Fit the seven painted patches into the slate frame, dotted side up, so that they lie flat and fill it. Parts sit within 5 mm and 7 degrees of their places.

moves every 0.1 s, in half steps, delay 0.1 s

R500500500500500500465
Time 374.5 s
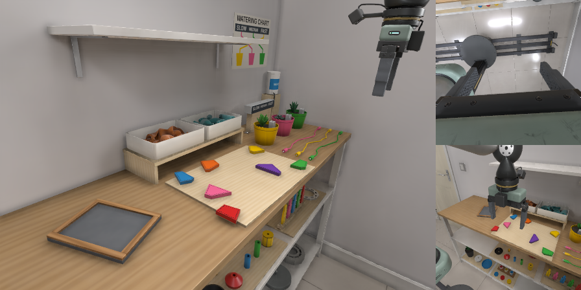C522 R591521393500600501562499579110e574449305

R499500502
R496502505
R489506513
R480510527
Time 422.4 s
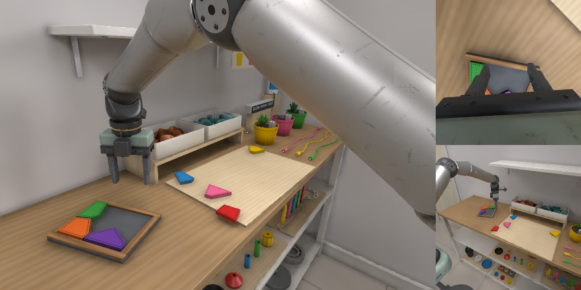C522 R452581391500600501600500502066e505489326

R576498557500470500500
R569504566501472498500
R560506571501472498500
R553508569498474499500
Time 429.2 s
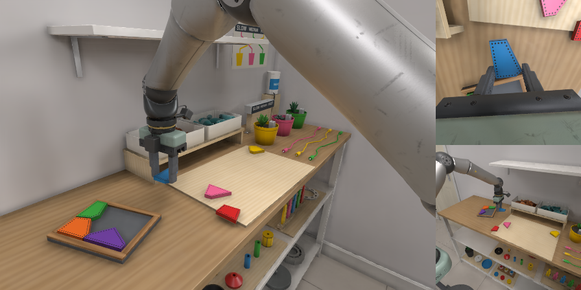C522 R467581394500600500583500444047e509482323

R482502477500536500500
R481502481501536498500
R481502481500534500500
R481502481500534500500
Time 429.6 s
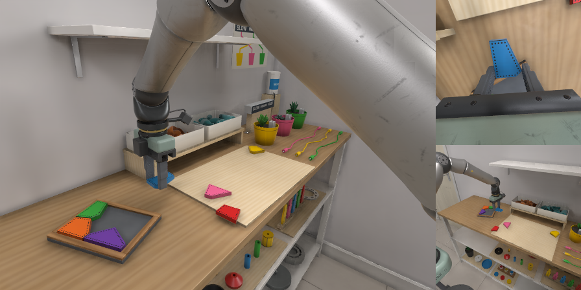C522 R463581389501600500564500423047e506483319

R483500482500536500500
R481502481500536500500
R482504483500536500500
R481504483500536500500
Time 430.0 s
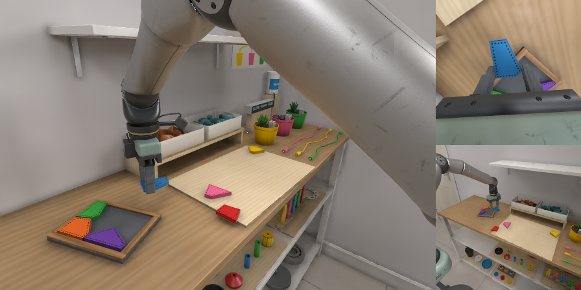C522 R460582385501600500543500410047e504484316

R479502480500534500500
R477502480500534500500
R479502480500536500500
R481504481500536500500
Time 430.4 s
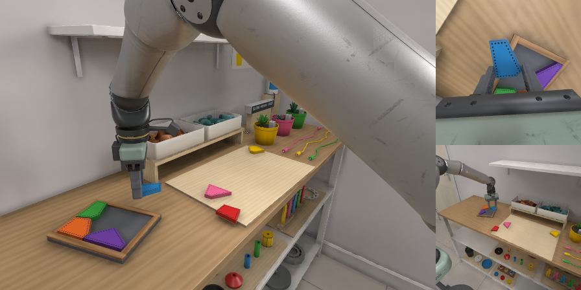C522 R455583380501600500513499401047e500487311

R481504481500534500500
R484512484500534500500
R489520488500532500500
R494532492500526500500
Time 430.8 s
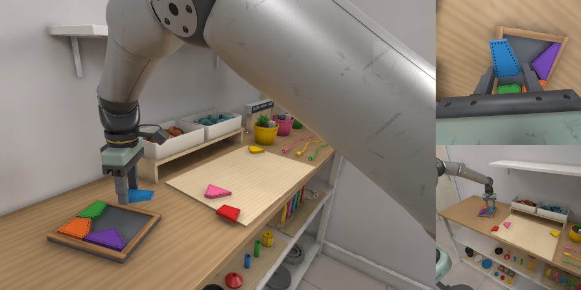C522 R451585376501600499486499401047e497489308

R499540496500522500500e481524494
R501534498500516500500
R500524500500510500500
R499514502
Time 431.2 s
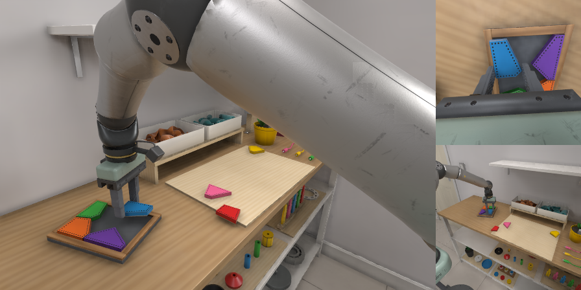C522 R451592375501600499471499404047e494494307

R500506500500502500500
hold
hold
hold
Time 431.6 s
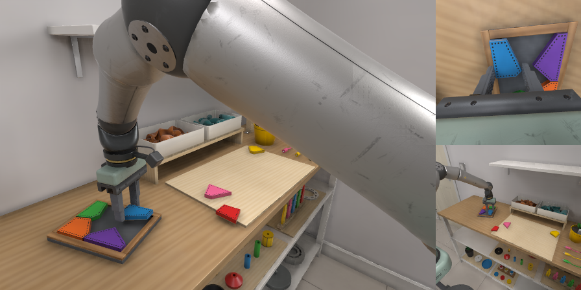C522 R451593375501600499469499405047e494494307

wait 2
R499502502
R497504501
R497506501
R499506502
R500508500
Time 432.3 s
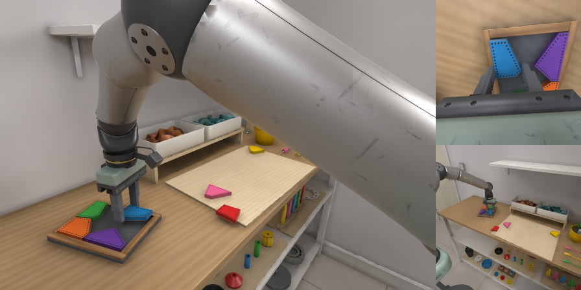C522 R450594375501600499469499405047e493495307

R501508498
R500506500
R498506499
R498504499
